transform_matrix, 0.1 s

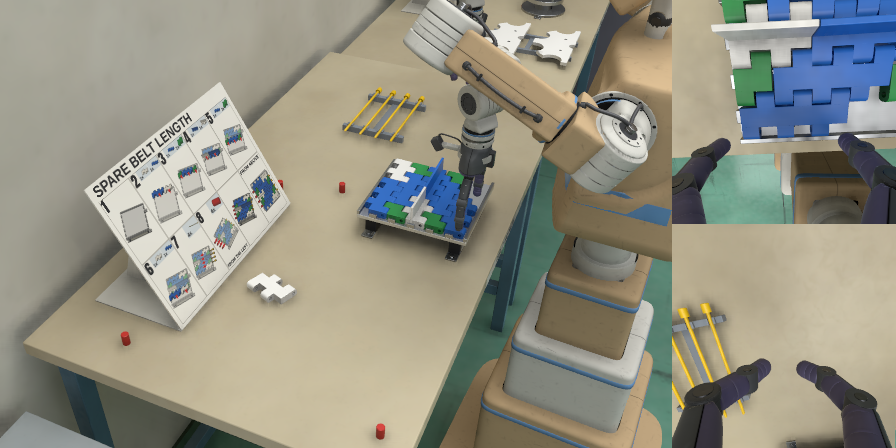R 441 -309 1002, 0 0 -100, -98 18 0, 24, tips 0 -21 146, 0 20 146. L 262 120 957, 0 0 -100, 6 -100 0, 105, tips 0 61 146, 0 -60 147. Base. Camera -63 1286 1830, 37 -70 -61, -88 -47 0
right matrix: -0.177 -0.984 -0.004 0.441 -0.984 0.177 0.003 -0.309 -0.003 0.005 -1.000 1.002; gripper: 0.024; thumb: 0.000 -0.021 0.146; index: 0.000 0.020 0.146
left matrix: 0.998 0.056 -0.004 0.262 0.056 -0.998 0.002 0.120 -0.004 -0.002 -1.000 0.957; gripper: 0.105; thumb: 0.000 0.061 0.146; index: 0.000 -0.060 0.147
base: 0.000 0.000 0.000

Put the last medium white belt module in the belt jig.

right matrix: -0.177 -0.984 -0.004 0.441 -0.984 0.177 0.002 -0.310 -0.002 0.004 -1.000 1.002
left matrix: 0.995 0.095 -0.006 0.265 0.095 -0.995 0.003 0.138 -0.005 -0.004 -1.000 0.962; gripper: 0.083; thumb: 0.000 0.049 0.146; index: 0.000 -0.048 0.147
